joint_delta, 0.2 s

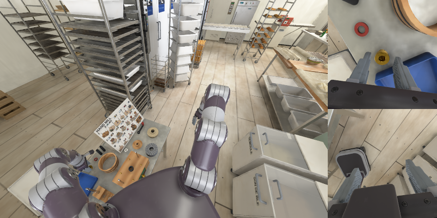R joints 43 46 16 82 0 37 -43, 398 -503 257, 0 0 -100, 0 -100 0, 94. L joints 28 80 18 53 0 29 75, 474 410 46, -1 -1 -100, -97 -24 1, 47. Torso joints 899. Base. Camera 17 -32 974, 63 -27 -73, -39 -92 0

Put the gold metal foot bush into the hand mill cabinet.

L501523494482500498499500
